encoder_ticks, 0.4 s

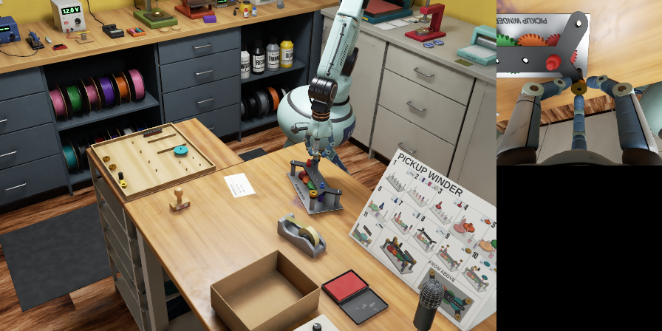R joints 80 24 119 16 37 164, 53 -413 884, 0 2 -100, -22 97 2, 28, tips 0 -22 147, 19 10 147, -20 11 147. Torso joints 233. Base. Camera 539 -1807 1824, -40 73 -56, 88 48 1
2954,2320,3406,2231,2470,3918,28,0,-22,147,19,10,147,-20,11,147,233,0,0,2048

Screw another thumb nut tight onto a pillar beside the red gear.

2956,2314,3405,2228,2477,3915,30,0,-23,147,20,12,147,-20,12,147,233,0,0,2048
